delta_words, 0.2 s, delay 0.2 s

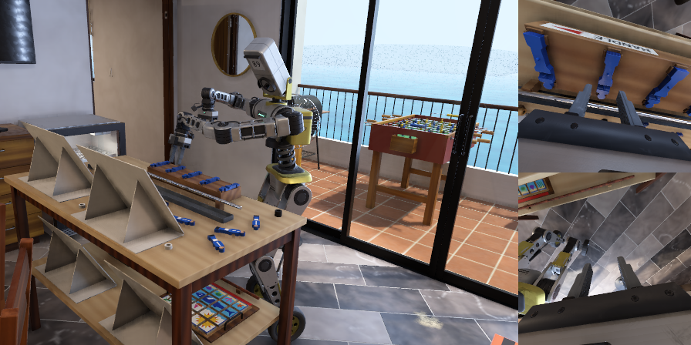R -261 422 2147, 0 100 0, -77 0 64, 46. L -377 511 1845, -19 95 -23, 76 0 -65, 46. Base. Camera 610, 1 29 96, 100 -5 0

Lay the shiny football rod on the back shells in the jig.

R right 0 L left 1 near 7 cw 4 tipright 2 close 6 B500500500
